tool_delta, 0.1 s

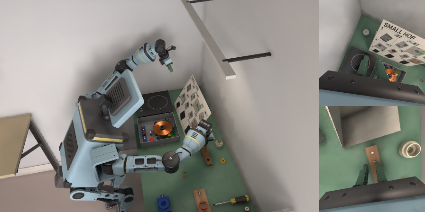R 177 1398 1085, -2 100 10, 99 0 13, 22. L -6 1101 1542, 28 96 9, 35 -1 -93, 22. Base. Camera 1454, -5 68 73, 100 8 0

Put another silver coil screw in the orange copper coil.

R506509512499500499500 L500500500
